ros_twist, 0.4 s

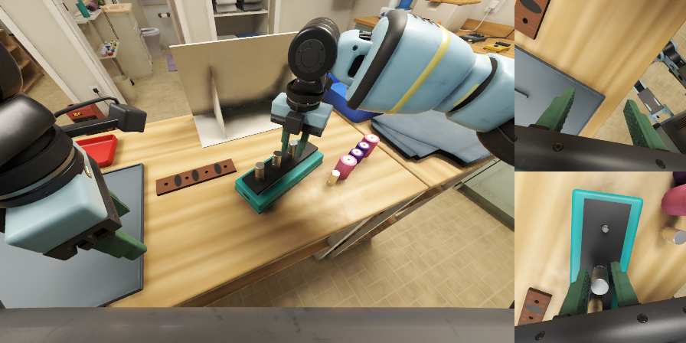R 530 -88 87, 0 0 -100, -48 -88 0, 29. L 306 184 146, 0 0 -100, -75 -66 0, 66. Base. Head 0 51. Camera 216 0 381, 63 0 -77, 0 -100 0

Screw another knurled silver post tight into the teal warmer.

right_twist: {linear: {x: 0.000, y: -0.001, z: 0.000}, angular: {x: 0.00, y: 0.00, z: 1.98}}
right_gripper: {position: 0.029}
left_twist: {linear: {x: 0.000, y: 0.000, z: 0.000}, angular: {x: 0.00, y: 0.00, z: 0.00}}
left_gripper: {position: 0.066}
cmd_vel: {linear: {x: 0.000, y: 0.000}, angular: {z: 0.000}}
head: {pan: 0.00, tilt: 0.00}
